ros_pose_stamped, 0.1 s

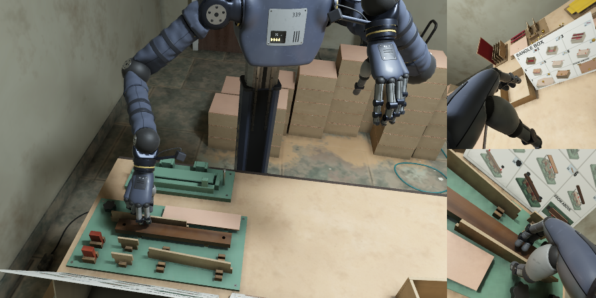R 495 -465 52, 0 0 -100, 97 -26 0, 26, tips 15 26 124, 24 68 125, 6 67 125, -10 40 66, -21 39 59. L 576 61 463, 0 0 -100, -100 0 0, 96, tips 15 12 123, 21 -106 124, 4 -106 125, -13 -107 122, -28 -104 102. Base. Camera 1207 -367 902, -75 13 -65, 14 99 3
right_pose: {position: {x: 0.4947, y: -0.4647, z: 0.0520}, orientation: {x: -0.794, y: -0.607, z: 0.001, w: 0.001}}
right_gripper: {position: 0.0263}
right_thumb: {thumb_x: 0.0151, thumb_y: 0.0260, thumb_z: 0.1245}
right_index: {index_x: 0.0238, index_y: 0.0675, index_z: 0.1250}
right_middle: {middle_x: 0.0059, middle_y: 0.0671, middle_z: 0.1254}
right_ring: {ring_x: -0.0099, ring_y: 0.0397, ring_z: 0.0659}
right_little: {little_x: -0.0213, little_y: 0.0386, little_z: 0.0592}
left_pose: {position: {x: 0.5758, y: 0.0614, z: 0.4634}, orientation: {x: 0.707, y: -0.707, z: -0.001, w: 0.000}}
left_gripper: {position: 0.0960}
left_thumb: {thumb_x: 0.0151, thumb_y: 0.0120, thumb_z: 0.1231}
left_index: {index_x: 0.0211, index_y: -0.1057, index_z: 0.1242}
left_middle: {middle_x: 0.0040, middle_y: -0.1062, middle_z: 0.1253}
left_ring: {ring_x: -0.0125, ring_y: -0.1069, ring_z: 0.1215}
left_little: {little_x: -0.0281, little_y: -0.1044, little_z: 0.1022}
base: {forward: 0.0000, left: 0.0000, turn_left: 0.000}

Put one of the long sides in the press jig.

right_pose: {position: {x: 0.4948, y: -0.4648, z: 0.0508}, orientation: {x: -0.794, y: -0.607, z: 0.001, w: 0.000}}
right_gripper: {position: 0.0257}
right_thumb: {thumb_x: 0.0151, thumb_y: 0.0270, thumb_z: 0.1239}
right_index: {index_x: 0.0238, index_y: 0.0675, index_z: 0.1247}
right_middle: {middle_x: 0.0059, middle_y: 0.0664, middle_z: 0.1249}
right_ring: {ring_x: -0.0100, ring_y: 0.0398, ring_z: 0.0657}
right_little: {little_x: -0.0211, little_y: 0.0385, little_z: 0.0591}
